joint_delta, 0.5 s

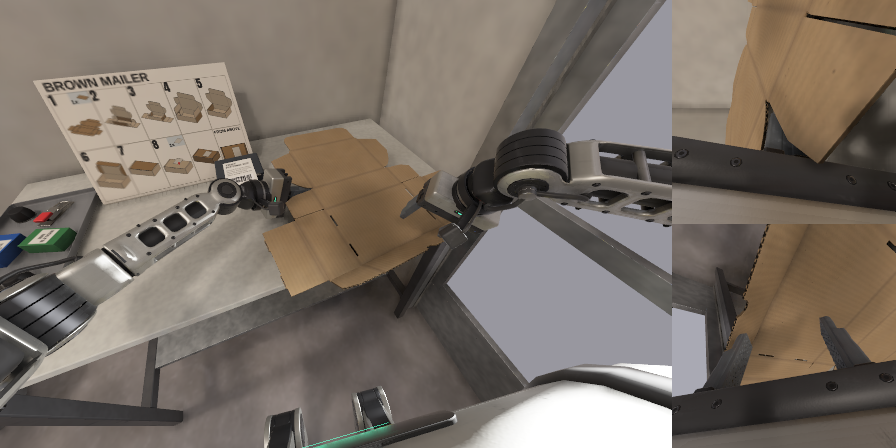R joints 66 79 -72 139 -116 71 -84, 377 -254 946, 43 11 -89, 48 81 33, 76. L joints 55 22 -68 70 109 -30 32, 582 -42 893, 35 -86 -37, -14 35 -93, 0. Torso joints 406. Base. Head -12 48. Camera 117 -16 1277, 66 -14 -74, -21 -98 0

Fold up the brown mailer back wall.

R502459490486458492316505 L500500500500500500500500 B500500500
